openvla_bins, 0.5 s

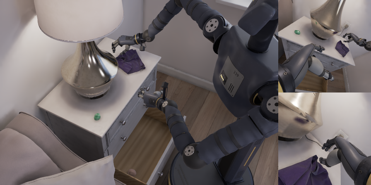R -128 -249 1785, -47 55 69, -88 -37 -30, 31, tips 15 24 124, 23 70 125, 6 70 125, -10 40 66, -21 39 59. L 69 -8 1522, 18 -33 93, 98 -2 -19, 96, tips 15 12 123, 24 -106 124, 6 -106 125, -10 -40 66, -21 -39 59. Camera 2007, 1 -66 -75

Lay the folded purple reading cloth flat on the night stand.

135 124 130 129 107 102 82 128 128 128 128 128 128 128 128 128 128 128 128 128 128 128 128 128 128 128 128 128 255 128 128 128 128 128 128 128 128 128 128 128 128 128 128 128
